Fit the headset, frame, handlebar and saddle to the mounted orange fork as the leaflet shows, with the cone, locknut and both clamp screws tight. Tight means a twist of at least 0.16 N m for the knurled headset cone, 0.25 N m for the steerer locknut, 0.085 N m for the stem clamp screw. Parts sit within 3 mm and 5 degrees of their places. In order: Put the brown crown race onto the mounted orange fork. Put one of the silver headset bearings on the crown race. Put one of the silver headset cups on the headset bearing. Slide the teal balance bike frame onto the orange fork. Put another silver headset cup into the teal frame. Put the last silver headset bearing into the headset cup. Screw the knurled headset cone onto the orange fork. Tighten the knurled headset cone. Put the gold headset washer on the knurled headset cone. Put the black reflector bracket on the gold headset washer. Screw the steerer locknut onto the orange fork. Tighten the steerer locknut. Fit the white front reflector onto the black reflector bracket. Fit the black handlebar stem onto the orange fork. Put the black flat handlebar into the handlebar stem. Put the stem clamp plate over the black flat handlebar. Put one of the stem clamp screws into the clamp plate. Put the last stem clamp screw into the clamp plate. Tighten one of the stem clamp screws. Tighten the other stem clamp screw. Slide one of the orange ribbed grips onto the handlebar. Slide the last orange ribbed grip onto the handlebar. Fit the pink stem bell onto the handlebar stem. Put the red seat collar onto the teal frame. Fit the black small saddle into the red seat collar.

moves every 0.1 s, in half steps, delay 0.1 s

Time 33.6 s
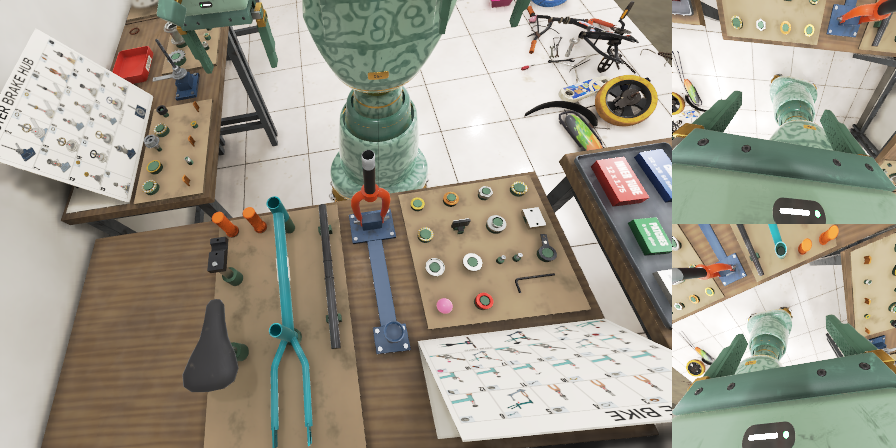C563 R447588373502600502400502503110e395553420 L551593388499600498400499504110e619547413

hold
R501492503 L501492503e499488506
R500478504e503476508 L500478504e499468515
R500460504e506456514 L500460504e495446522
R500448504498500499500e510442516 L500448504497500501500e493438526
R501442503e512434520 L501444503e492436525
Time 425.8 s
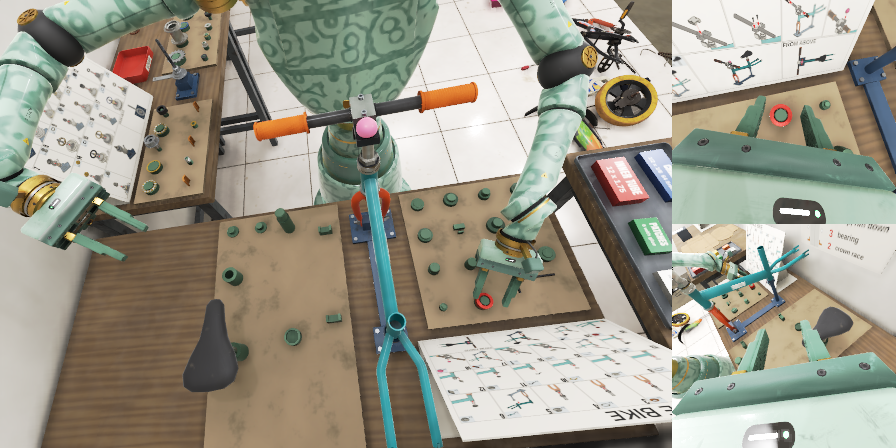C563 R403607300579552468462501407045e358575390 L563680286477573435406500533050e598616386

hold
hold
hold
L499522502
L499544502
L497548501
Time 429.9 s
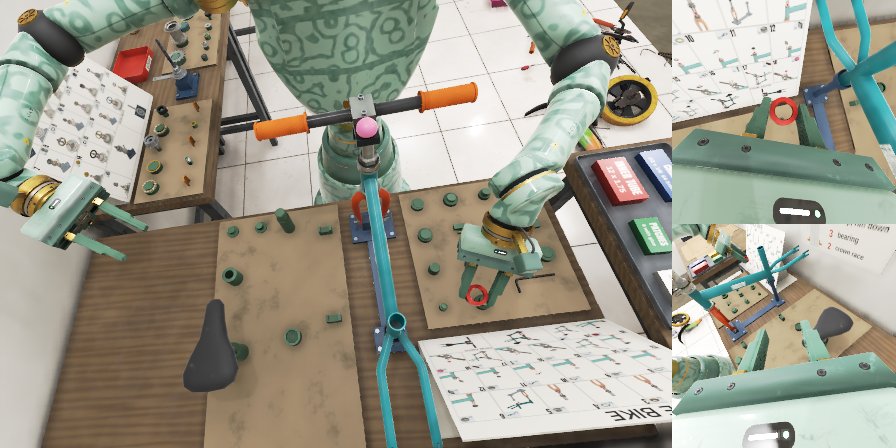C563 R403607300579552468462501407045e358575390 L543641279480580443405499532036e595604372

L433416477506500497500
L427424476506500497500
L430440475505500498500
L434456475505500498500
L427464471505500498500
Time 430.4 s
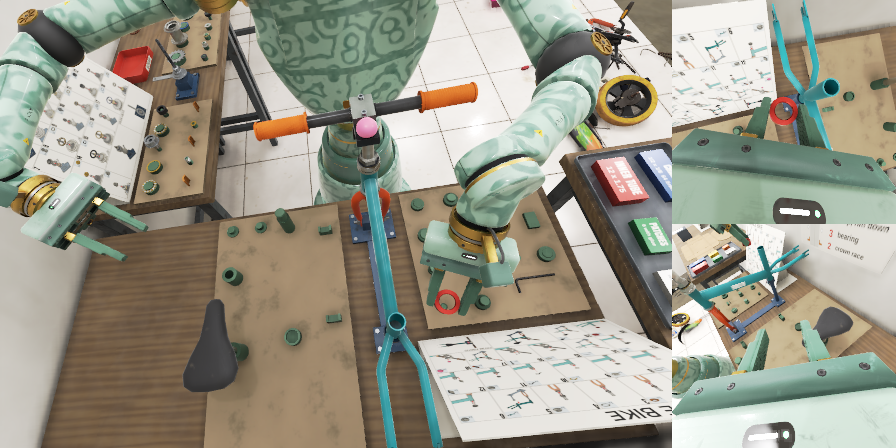C563 R403607299579552468462501407045e358575390 L526622272482584448405500533036e580592358

L416468470505500498500
L423486474504500497500
L445508480504500497500
L473512491
hold
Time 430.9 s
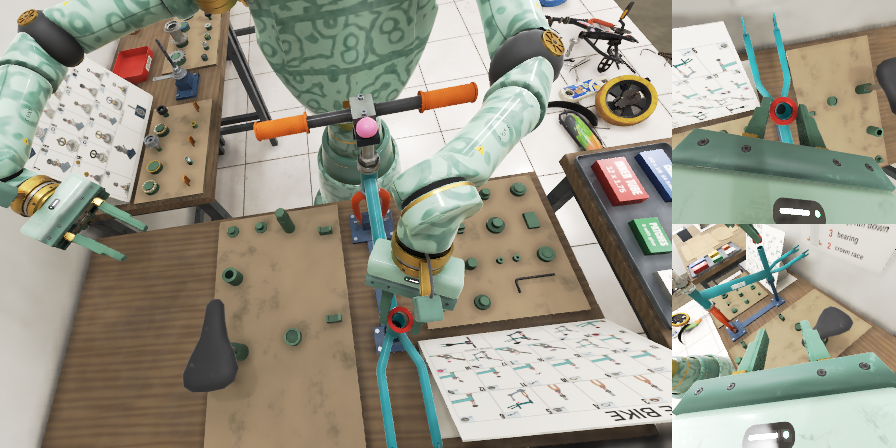C563 R403607299579552468462501407045e358575390 L508619265483587453406500533036e558584351

hold
hold
L500500500
hold
hold
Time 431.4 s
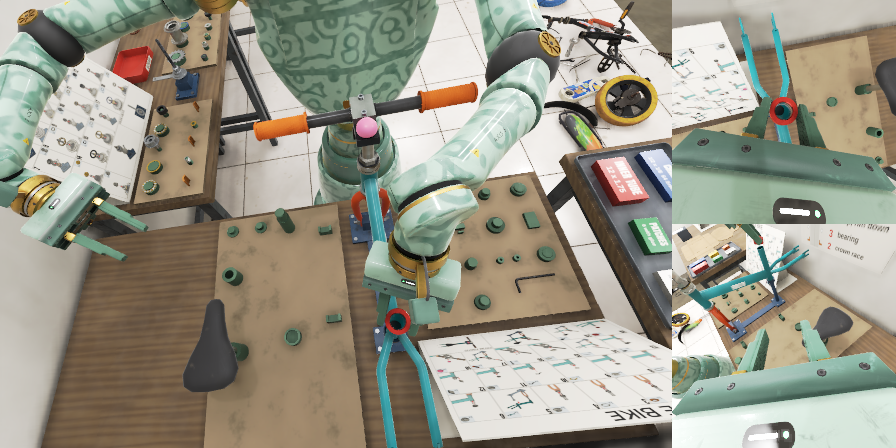C563 R403607299579552468462501407045e358575390 L508620265483586453405500533036e557584351

hold
L498510499
L498520499497500501500
L498520499
L502512501
L502504505
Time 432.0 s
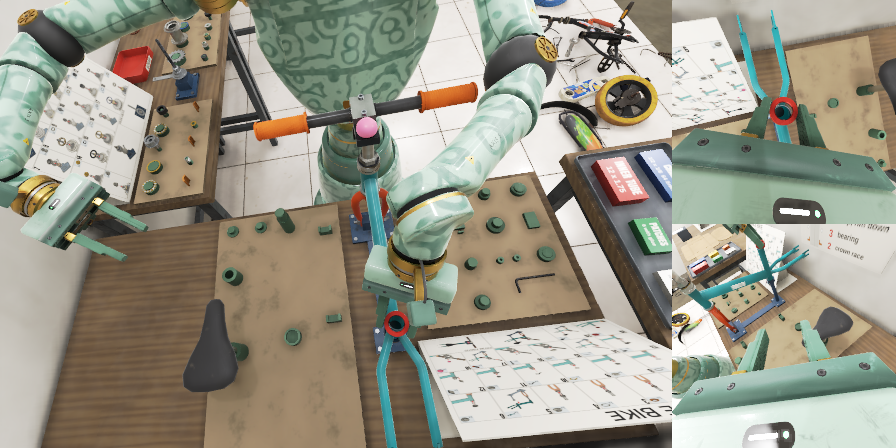C563 R403607299579552468462501407045e358575390 L507623264483586452405500533036e557586351

L503502508
L502500505489500503500e530512507
L503502504478500509500
L503502504472500510500
L501502503472500510500
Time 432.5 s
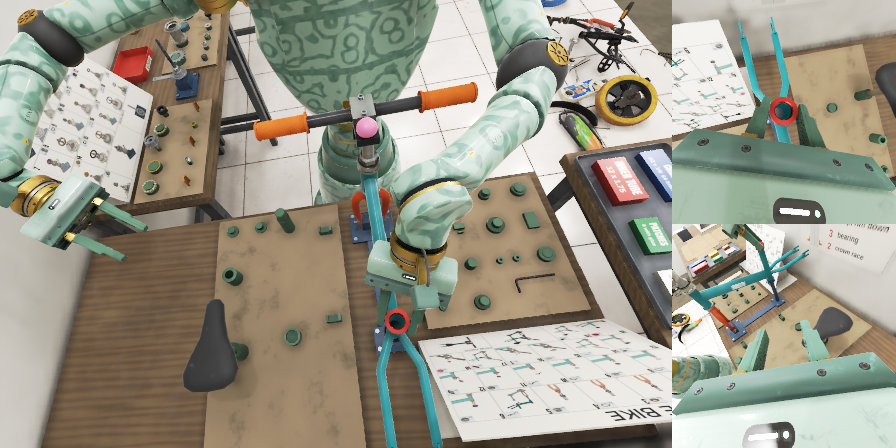C563 R403607299579552468462501407045e358575390 L508624266480580443405500532036e563589353

L499504502481500506500
L500504500
L500502500
hold
hold
L500508500
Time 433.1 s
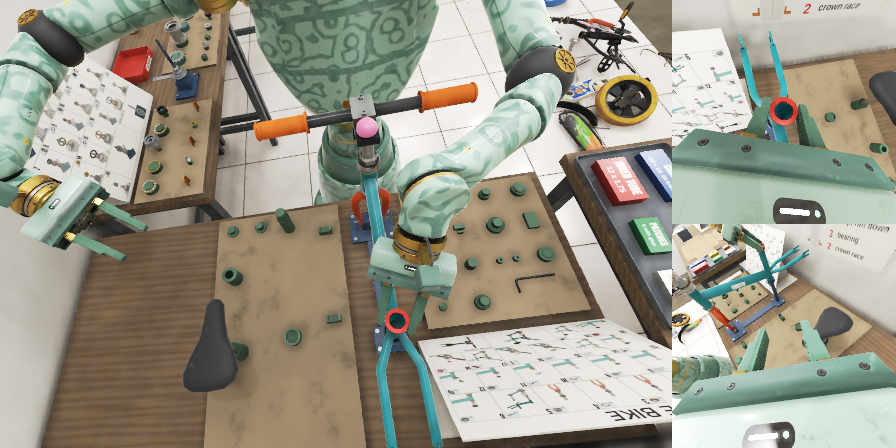C563 R403607299579552468462501407045e358575390 L508624266477572435405500533036e568594356

L500514500
hold
L502506501
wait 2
L502506501502500501516
hold
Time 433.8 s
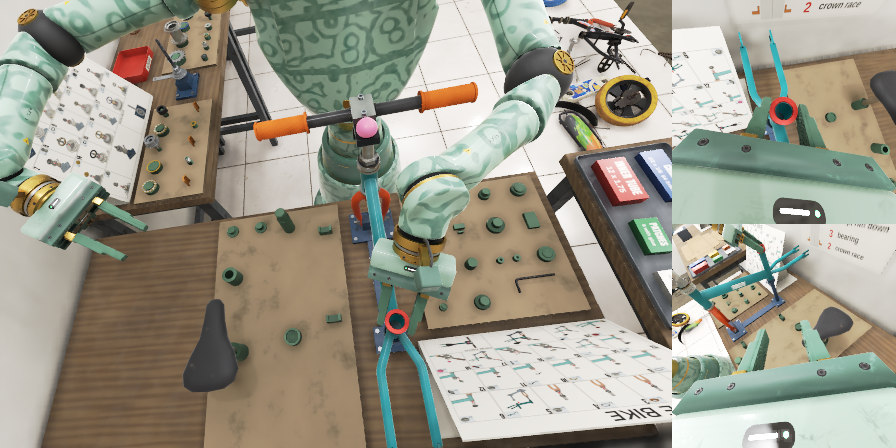C563 R403607300579552468462501407045e358575390 L508625266477572434405500533036e568595356

hold
hold
L499498502
hold
hold
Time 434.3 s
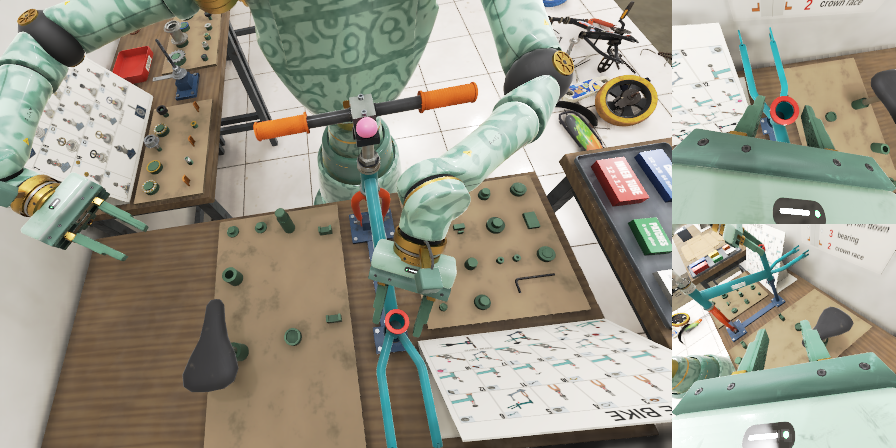C563 R403607300579552468462501407045e358575390 L508626266477572435405499533052e568595356

hold
L502472501
L505446503501502498540
L518430509508506493540
L529426517514512489540
L536430521520514488522
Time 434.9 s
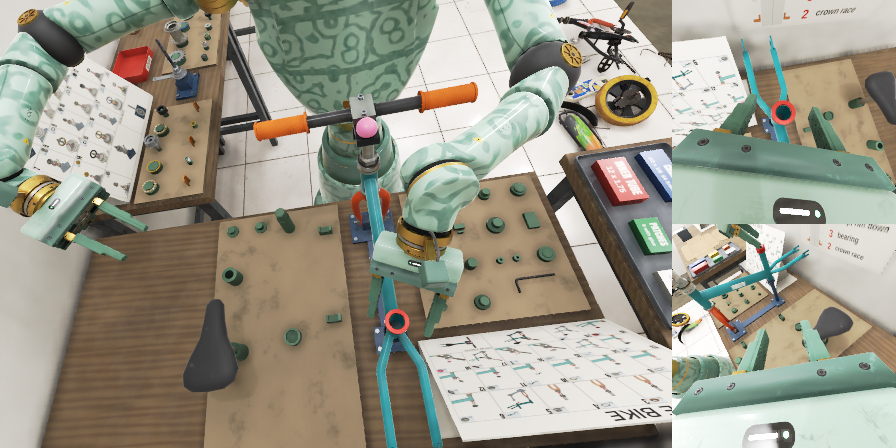C563 R403607300579552468462501407045e358575390 L509618267477574437406501534088e569591355

L540440523523516487500
L540444523523516487500
L538446522522516489500
L536450521521516490500
L536450521519516490500
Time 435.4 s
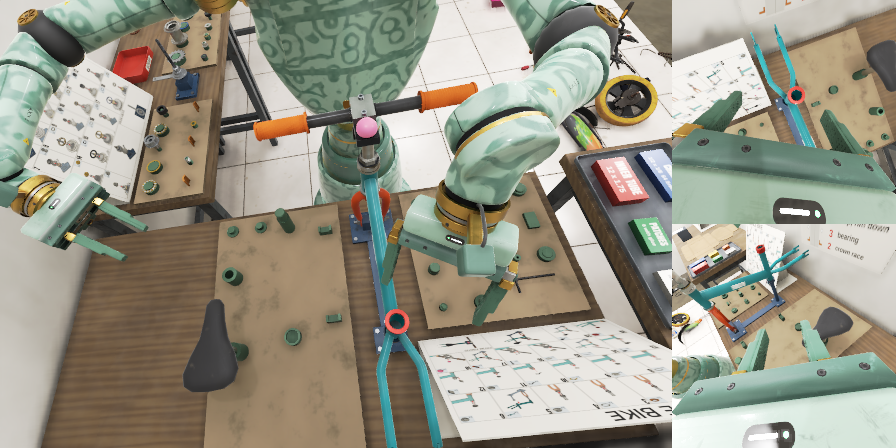C563 R403607300579552468462501407045e358575390 L519602272478586454412503547110e572578353

L540446523522516489500
L542440524523518490500
L537446524521516490500
L528462519515512492500
L517478511509508496500
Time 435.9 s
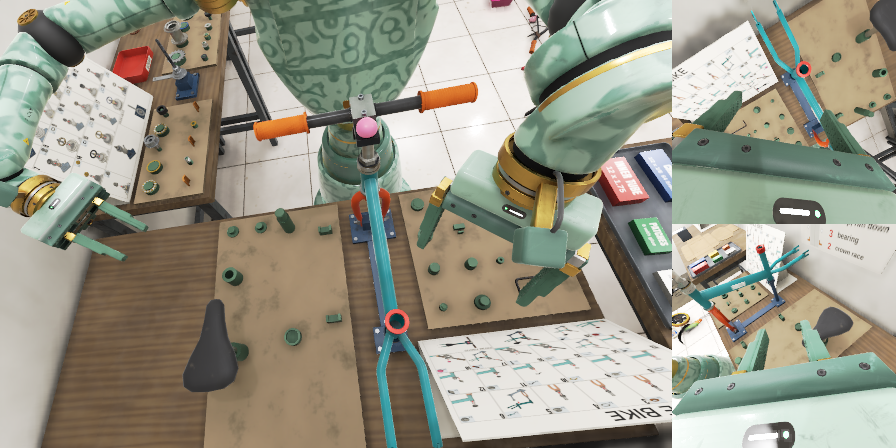C563 R403607300579552468462501407045e358575390 L528589277481595474420500560110e571565352

L507492504
hold
hold
hold
R500502500500502500500
R496512495503506504500
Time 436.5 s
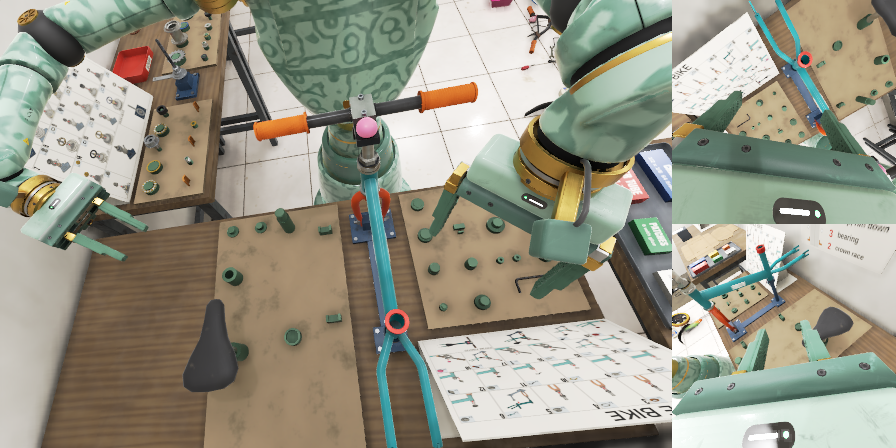C563 R403607300579552468462501407045e358575390 L530586278482596478423499563110e570562352

R490524488506510505500
R486536479507516508500
R481548472507522513500
R474558468508528515500
R467564463509532518500
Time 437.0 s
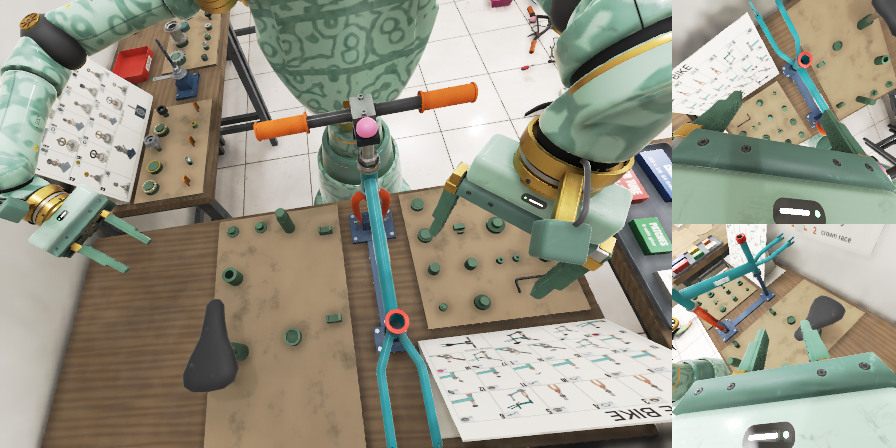C563 R401615295572558462452503412045e358576389 L530586278482596478422499563110e570562352

R460568459505536521500
R458568456500538522500
R454566454495538522500
R452560453489538521500
R460550452481534519500
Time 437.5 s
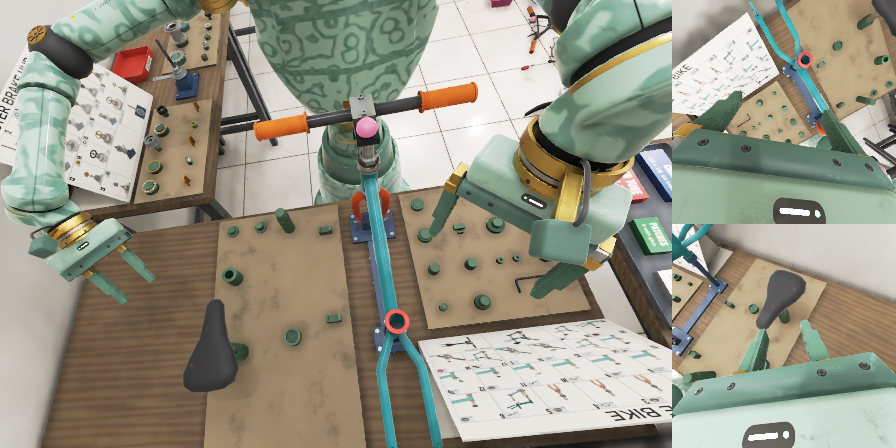C563 R391632284546570446427495431045e360580385 L530586278482596478422499563110e570562352

R470538453476530517500
R485528456470522514500e510514485
R500518462466512509500e511512483
R519508467464502504500e511514483
R526498471462498496500e513520484
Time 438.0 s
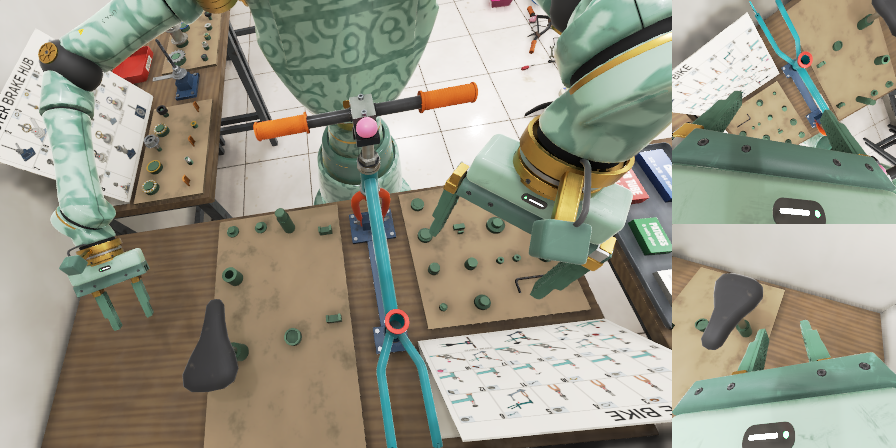C563 R385642272523560423416472453045e362584381 L530586278482596478422499563110e570562352

R528488472461494489500e514522482
R523480478462490482500e515524485
R529480488466482478500e516526486
R530486500474478475500e515526488
R528490510483474473500e515524488
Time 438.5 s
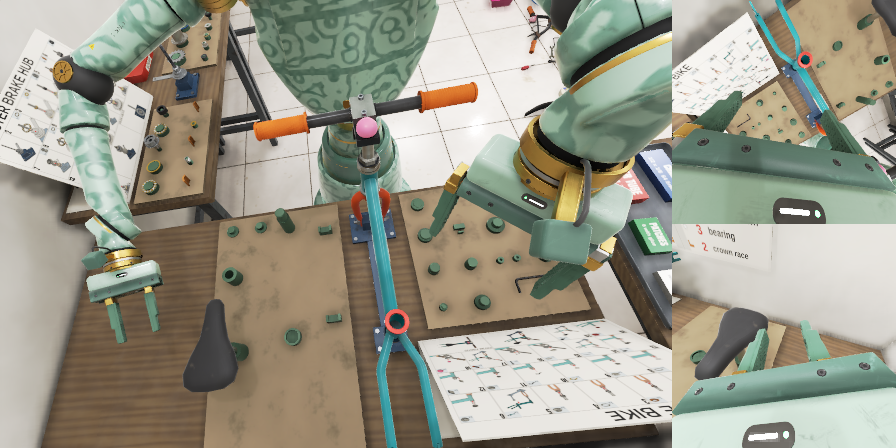C563 R392640266534529411416467457045e366589377 L530586278482596478422499563110e570562352

R522498518490472472500e516524490
R516502526496472473500e514522489
R516512531503472477500e515522492
R515514532508474480500e513518493
R514516534511478483500e509516496
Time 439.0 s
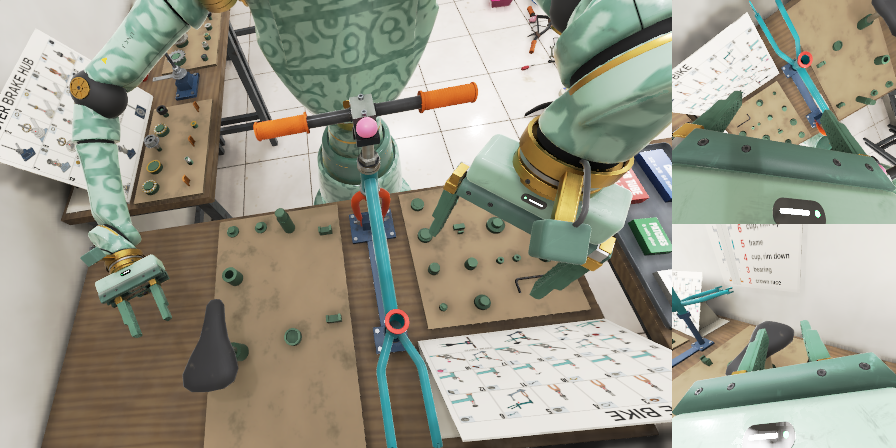C563 R397640271559511420422483439045e370595375 L530586278482596478422499563110e570562352

R510516532512480486500e509514496
R509514527510484489500
R506512519508488493500
R503506511506494497500
R502502505
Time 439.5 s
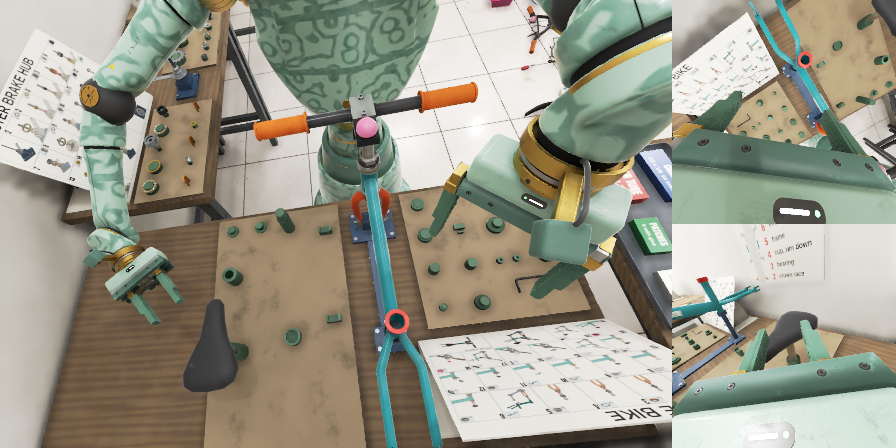C563 R400644278573511432432499427045e372598374 L530586278482596478422499563110e570562352

hold
hold
hold
R500502500 L500504500
R500514500e501524503 L500516500e502512496
R502532501501498498500e499544506 L501532498502500501500e508530493
